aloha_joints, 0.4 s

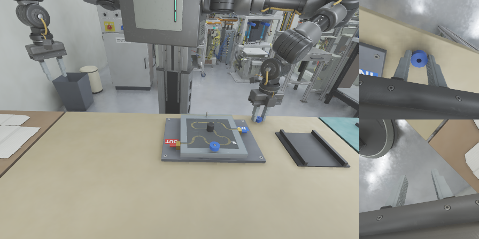R joints 115 51 -125 130 -69 3 -86, 405 -339 994, 0 0 -100, 94 -33 0, 45. L joints 96 86 -129 130 -64 -20 -28, 264 478 866, 0 0 -100, -39 92 0, 29. Torso joints 782. Base. Camera 924 325 1265, -79 -22 -57, -28 96 2
[1.683, 1.502, -2.246, 2.277, -1.114, -0.349, -0.482, 0.26, 2.015, 0.891, -2.178, 2.271, -1.204, 0.050, -1.497, 0.41, 0.782, 0.000, 0.000, 0.000]

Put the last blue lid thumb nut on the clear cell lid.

[1.695, 1.509, -2.237, 2.286, -1.135, -0.341, -0.474, 0.15, 2.014, 0.891, -2.178, 2.272, -1.204, 0.050, -1.497, 0.41, 0.781, 0.000, 0.000, 0.000]
